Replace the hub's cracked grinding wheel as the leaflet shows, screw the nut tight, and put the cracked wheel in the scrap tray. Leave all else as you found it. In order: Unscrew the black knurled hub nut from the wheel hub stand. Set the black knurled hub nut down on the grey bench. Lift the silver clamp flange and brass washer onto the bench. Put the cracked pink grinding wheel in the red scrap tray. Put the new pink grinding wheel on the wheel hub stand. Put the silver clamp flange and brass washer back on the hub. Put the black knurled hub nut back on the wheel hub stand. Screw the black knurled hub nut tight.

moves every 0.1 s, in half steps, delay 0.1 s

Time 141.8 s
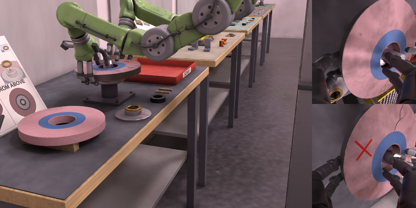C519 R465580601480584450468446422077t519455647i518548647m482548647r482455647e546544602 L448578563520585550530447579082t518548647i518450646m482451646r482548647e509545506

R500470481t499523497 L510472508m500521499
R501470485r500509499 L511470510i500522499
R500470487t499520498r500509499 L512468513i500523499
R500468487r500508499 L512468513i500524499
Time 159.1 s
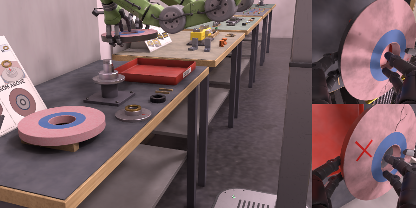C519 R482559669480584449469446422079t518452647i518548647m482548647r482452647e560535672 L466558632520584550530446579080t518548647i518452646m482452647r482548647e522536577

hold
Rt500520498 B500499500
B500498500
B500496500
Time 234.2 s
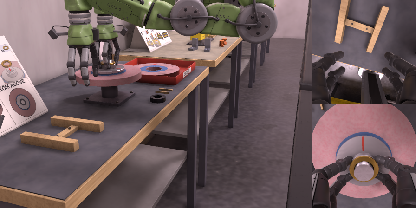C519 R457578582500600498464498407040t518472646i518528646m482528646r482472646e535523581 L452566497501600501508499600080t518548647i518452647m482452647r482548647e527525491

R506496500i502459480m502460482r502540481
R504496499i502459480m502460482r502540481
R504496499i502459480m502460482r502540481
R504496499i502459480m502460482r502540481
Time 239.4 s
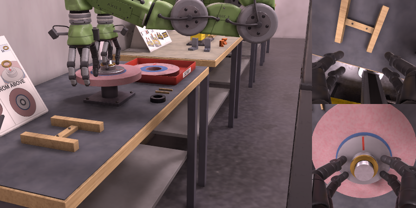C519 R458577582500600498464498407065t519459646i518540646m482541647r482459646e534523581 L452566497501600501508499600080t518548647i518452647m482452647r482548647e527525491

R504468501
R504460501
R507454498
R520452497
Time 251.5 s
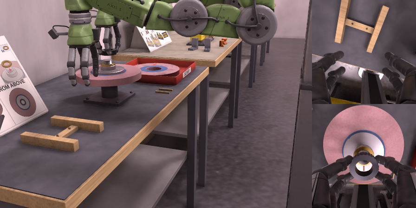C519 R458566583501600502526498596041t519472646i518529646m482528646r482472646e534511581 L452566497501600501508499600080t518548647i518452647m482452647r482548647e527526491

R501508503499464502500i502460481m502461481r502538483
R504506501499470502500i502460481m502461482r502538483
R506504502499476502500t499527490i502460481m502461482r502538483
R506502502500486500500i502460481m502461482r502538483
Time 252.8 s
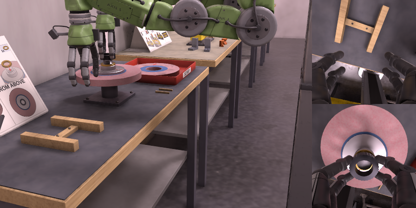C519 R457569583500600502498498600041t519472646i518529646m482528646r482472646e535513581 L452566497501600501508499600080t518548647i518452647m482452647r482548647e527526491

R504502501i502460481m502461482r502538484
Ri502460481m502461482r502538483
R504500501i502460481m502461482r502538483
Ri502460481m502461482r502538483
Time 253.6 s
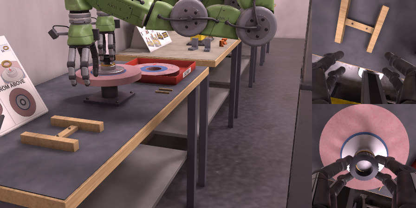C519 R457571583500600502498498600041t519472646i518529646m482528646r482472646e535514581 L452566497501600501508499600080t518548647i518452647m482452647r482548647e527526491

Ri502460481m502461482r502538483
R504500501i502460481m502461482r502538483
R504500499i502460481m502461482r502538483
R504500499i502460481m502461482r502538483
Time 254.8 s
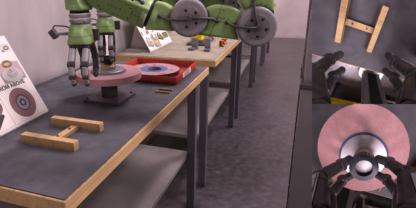C519 R457572583500600502498498600041t519472646i518529646m482528646r482472646e535515581 L452566497501600501508499600080t518548647i518452647m482452647r482548647e527526491

Ri502460481m503461482r503538484
Ri502460481m503461482r503538484
Rt499527490i502459480m502461481r503538483
R504498499500504500500i502459480m502460481r503539483
R504498499500512500500i502459480m502460481r503539483
R503498499498522499500i502459480m502460481r503538483
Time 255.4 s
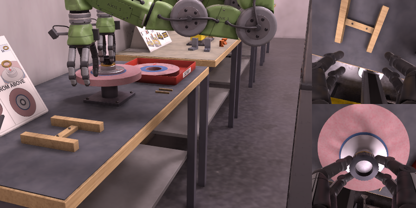C519 R457572583500600502500498600041t519472646i518529646m482528646r482472646e535515581 L452566497501600501508499600080t518548647i518452647m482452647r482548647e527526491

R502500501498532499500i502459480m502460481r503538483
R504500499500544500500i502459480m502460481r503538483
R504498499500552500500i502460481m502460481r503539483
R503500499500560500500i502460481m502461481r503539483
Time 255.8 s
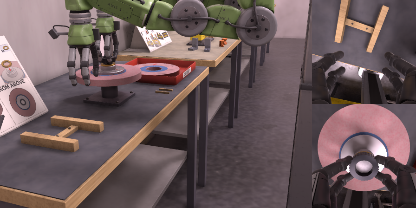C519 R457572584501600502527498596041t519471646i518529646m482528646r482472646e535516581 L452566497501600501508499600080t518548647i518452647m482452647r482548647e527526491

R504500499500570500500i502459481m502460481r502539483
R504498501500574500500i502459481m502460481r502538483
R504500501500576500500i502460481m502461481r502539483
R504500501500576500500i502460481m502461481r502539483
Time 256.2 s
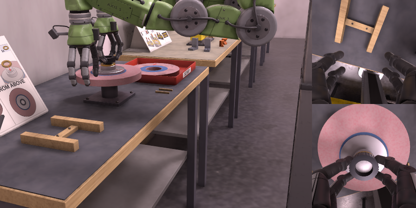C519 R458572583501600501576498565041t519471646i518528646m482528646r482472646e534520581 L452566497501600501508499600080t518548647i518452647m482452647r482548647e527526491

R504498501500576500500i502460481m502461481r502539483
R504500501500576500500i502460481m502461481r502539483
R504500501500574500500i502460481m502461481r502539483
R504498501500574500500i502460481m502460481r502539483
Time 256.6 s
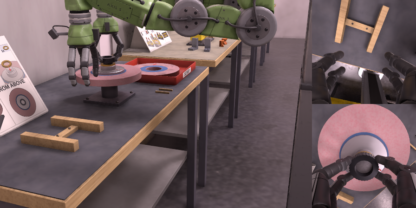C519 R458572583502600500599498514041t519471646i518528646m482528646r482472646e534523581 L452566497501600501508499600080t518548647i518452647m482452647r482548647e527526491

R504498501500576500500i502459480m502461481r502539482
R504498501500576500500i502460480m502461481r502539482
R504498501500574500500i502460480m502461481r502539482
R504500501500574500500i502459480m502460481r502539482
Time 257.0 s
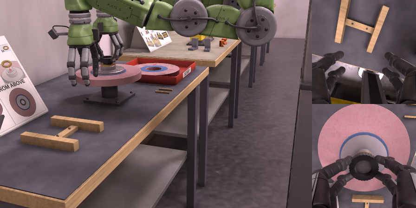C519 R458572583502600499591498459041t519471646i518528646m482528646r482472646e533525581 L452566497501600501508499600080t518548647i518452647m482452647r482548647e527526491

R504498501500576500500i502459480m502460481r502539482
R506498502500576500500i502459480m502460481r502539482
R506500502500576500500i502460480m502460481r502539482
R506500502500574500500i502460480m502460481r502540482
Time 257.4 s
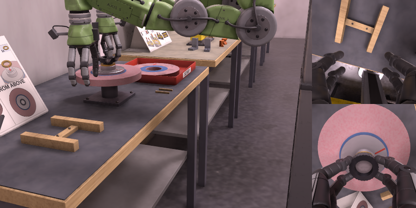C519 R458572582501600499554499416041t519471646i518528646m482528646r482472646e532528581 L452566497501600501508499600080t518548647i518452647m482452647r482548647e527526491

R506498500500574500500i502459480m502460481r502539482
R506498500500576500500i502460481m502460481r502540482
R506500500500576500500i502460481m502460481r502540482
R506500500500574500500i502460481m502460481r502540482
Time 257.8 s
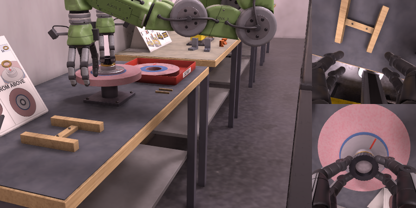C519 R458572582500600499507499400041t518471646i518528646m482528646r482472646e532529581 L452566497501600501508499600080t518548647i518452647m482452647r482548647e527526491

R506498500500574500500i502460480m502460481r502539482
R506498500500576500500i502460481m502460481r502539482
R506500500499576502500t499528490i502460481m502460481r502539482
R506500500499574502500i502460481m502460481r502539482
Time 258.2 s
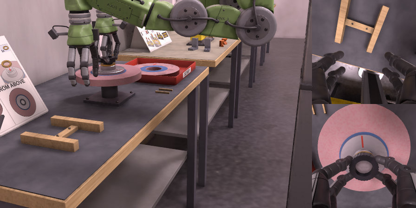C519 R457572582499600499447499415041t519471646i518528646m482528646r482472646e532532581 L452566497501600501508499600080t518548647i518452647m482452647r482548647e527526491

R506498500500574500500i502460481m502460481r502539483
R504498499498576499500i502460481m502460481r502539483
R504500499500576500500t499527490i502460481m502460481r502539483
R506498500500574500500i502460481m502461481r502539482
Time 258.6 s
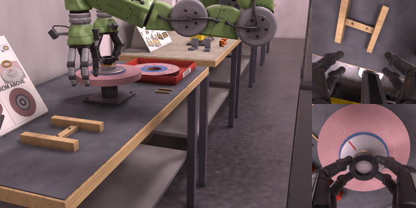C519 R457572582499600500409499458041t519471646i518528646m482528646r482472646e531533581 L452566497501600501508499600080t518548647i518452647m482452647r482548647e527526491

R504498499500574500500i502460481m502461481r502539482
R504498499500570500500i502460481m502461481r502539483
R507498498499562502500i502460481m502461481r502539482
R505498498499552502500i502460480m502461481r502539482
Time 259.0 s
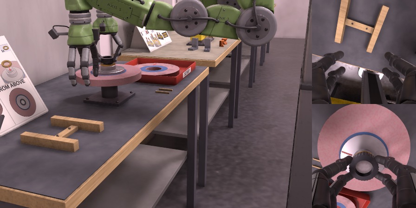C519 R457572582498600500400498508041t518471646i518528646m482528646r482472646e531534581 L452566497501600501508499600080t518548647i518452647m482452647r482548647e527526491

R504498499500542500500i502460480m502461481r502539482
R505498498500532500500t499528490i502460481m502461481r502539482
R505498498500522500500i502460480m502461481r502539482
R504498499500512500500i502460480m502461481r502539482
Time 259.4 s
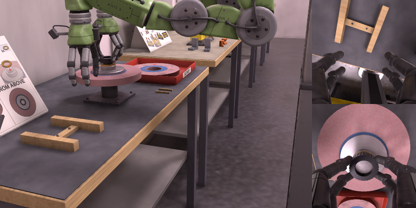C519 R457572583499600501405499532041t518471646i518528646m482528646r482472646e530534581 L452566497501600501508499600080t518548647i518452647m482452647r482548647e527526491

Ri502460481m502461481r502539482
Ri502460481m502461481r502539482
R505498498500500500500i502460481m502461481r502539482
Ri502460481m502461481r502539482
R504496499i502460481m502461482r502539483
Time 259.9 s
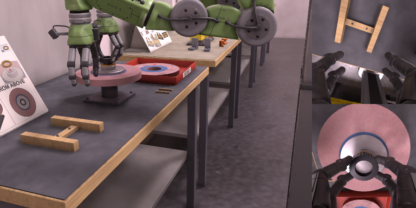C519 R457572583499600501406499535041t519471646i518528646m482528646r482472646e530534581 L452566497501600501508499600080t518548647i518452647m482452647r482548647e527526491

Rt499527490i502460481m502461481r502539482
Ri502460481m502461481r502539482
Ri502460481m502461481r502539482
Ri502460481m502461481r502539482
Ri502460481m502461481r502539482
Ri502460481m502461481r502539482
Ri502460481m502461481r502539482
Ri502460481m502461481r502539482
Rt500517495i501474491m501475491r501525492
Rt500503499i500495499m500495499r500505499
Rt500499500i500501500m500501500r500499500
R504498499t500499500i500501500m500501500r500499500
Rt500498500i500501500m500501500r500499500
Rt500498500i500501500m500501500r500498500
Rt499493500i500506500m500507500r500493500
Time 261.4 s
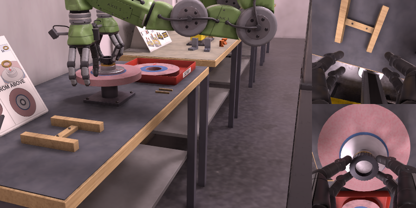C519 R457572583499600501406499535047t519468646i518531646m482531646r482469646e530534581 L452566497501600501508499600080t518548647i518452647m482452647r482548647e527526491

Rt499495500i500507500m500508500r500492500
Rr500494500
Rt500499500i500502500m500502500r500498500
R506498502500496500500
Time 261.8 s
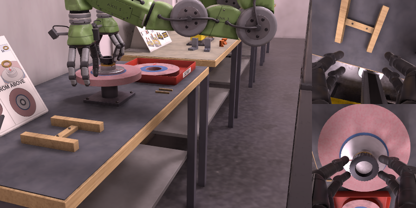C519 R457572582499600501406499535058t518463646i518537646m482538646r482462646e530534581 L452566497501600501508499600080t518548647i518452647m482452647r482548647e527526491

R506498502500486500500
R504500501499474502500
R504500499499460502500
R504498499500448500500
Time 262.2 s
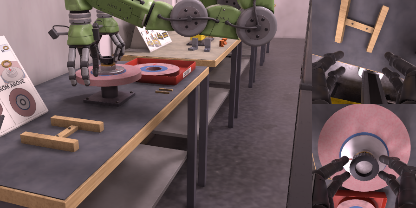C519 R457573582498600500402498521059t518463646i518538646m482538646r482462646e531535581 L452566497501600501508499600080t518548647i518452647m482452647r482548647e527526491

R504498499500434500500
R504498501500422500500
R504498501500408500500
R504498501500400500500
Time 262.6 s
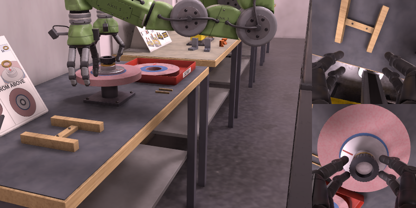C519 R457572582499600500405499469059t518463646i518538646m482538646r482462646e531533581 L452566497501600501508499600080t518548647i518452647m482452647r482548647e527526491

R504498501500396500500
R504498501500396500500
R504498501500396500500
R504498501500396500500
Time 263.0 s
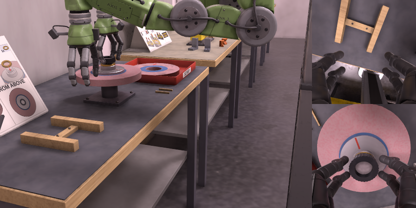C519 R457572582499600499454499411059t518463646i518538646m482538646r482462646e531531581 L452566497501600501508499600080t518548647i518452647m482452647r482548647e527526491

R504498501500394500500
R504496501499396502500
R504498501500396500500
R504498501500396500500
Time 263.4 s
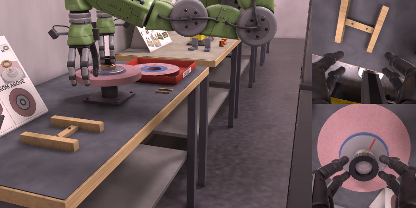C519 R458573582500600498530498405059t518463646i518538646m482538646r482462646e532529581 L452566497501600501508499600080t518548647i518452647m482452647r482548647e527526491

R504498499500396500500
R504498501500396500500
R504498501500396500500
R504498501499396502500
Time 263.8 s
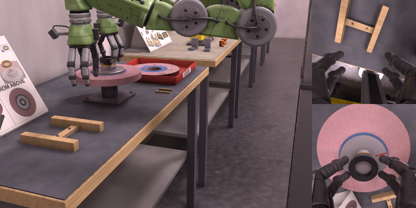C519 R458572583502600499589498454059t518463646i518538646m482538646r482462646e533526581 L452566497501600501508499600080t518548647i518452647m482452647r482548647e527526491

R504498501499396502500
R504498501500396500500
R504498501500396500500
R504498501500396500500
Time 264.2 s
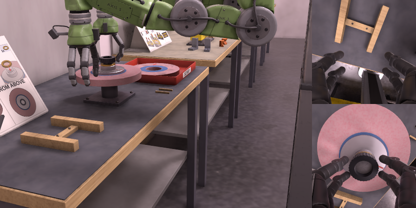C519 R458572583502600500595498530059t518463646i518538646m482538646r482462646e534523581 L452566497501600501508499600080t518548647i518452647m482452647r482548647e527526491

R504498501500396500500
R504498501500400500500
R504498501499410502500
R504498501499422502500
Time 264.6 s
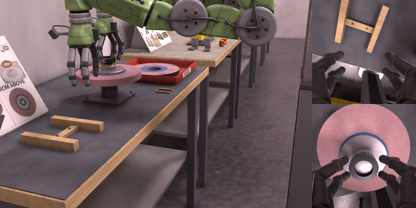C519 R457572584501600502549498587059t518463646i518538646m482538646r482462646e534519581 L452566497501600501508499600080t518548647i518452647m482452647r482548647e527526491

R504498499500436500500
R502498501500448500500
R502498501500462500500
R504498501500476500500e497502501
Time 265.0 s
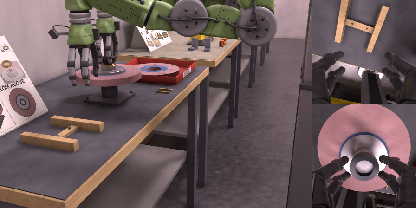C519 R457572583500600502509498600059t518463646i518538646m482538646r482462646e535517581 L452566497501600501508499600080t518548647i518452647m482452647r482548647e527526491

R504498501500488500500
hold
hold
Rt500504500i500496500m500496500r500504500
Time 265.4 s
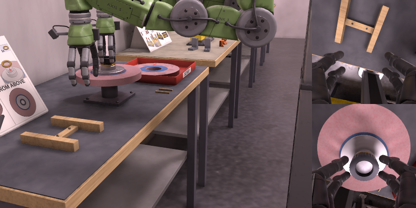C519 R457572583500600502497498600059t518463646i518538646m482538646r482462646e534518581 L452566497501600501508499600080t518548647i518452647m482452647r482548647e527526491

Rt500510500i500490500m500490500r500510500
Rt500502500i500497500m500496500r500504500
Rt500511498i500483497m500483497r500517497
Rt500522493i500468490m500468489r500532489
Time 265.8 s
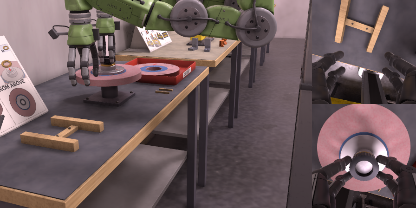C519 R457572583500600502497498600048t518468646i518532646m482532646r482469646e534518581 L452566497501600501508499600080t518548647i518452647m482452647r482548647e527526491

Rt500532487i500457480m500457480r500543480
Rt500530488i500458481m500460481
Rt500528489i500460482m500462482r500539482
Rt499527490i500461483m500463483r500538483
Rt499526490i500462484m500464484r500537484
Rr500536484
R504498501499504502500t499525491i500463485m500465485
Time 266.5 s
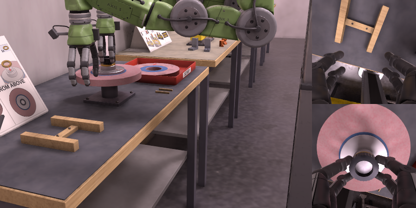C519 R457573583500600502497498600041t519471645i518529646m482528646r482472646e535518581 L452566497501600501508499600080t518548647i518452647m482452647r482548647e527526491

R504498501499512502500
R502498501500522500500
R502500501500532500500
R504500501500542500500
